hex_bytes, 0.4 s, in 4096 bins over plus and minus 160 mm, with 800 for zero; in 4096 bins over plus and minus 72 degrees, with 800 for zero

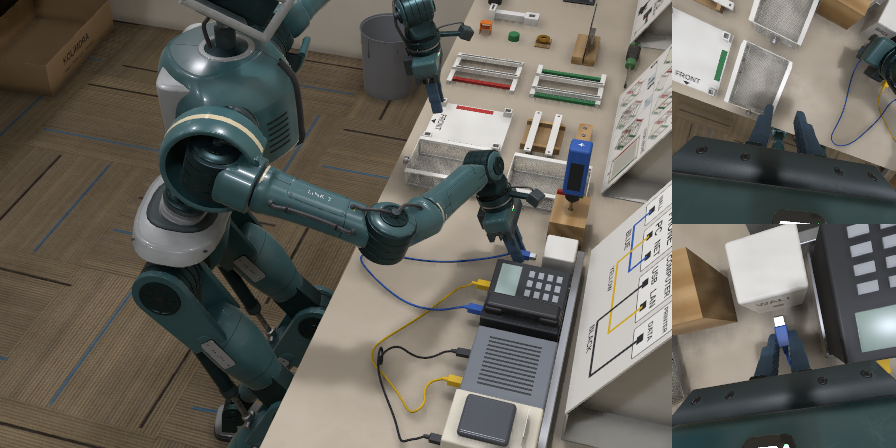R 353 1259 1468, 40 91 -13, -31 0 -95, 15. L 201 1060 1706, 26 97 -4, -14 0 -99, 30. Base. Camera 1293, 0 63 78, 100 0 0

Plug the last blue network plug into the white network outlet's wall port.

800800800800800800FF680380F801800800800BA4800800800
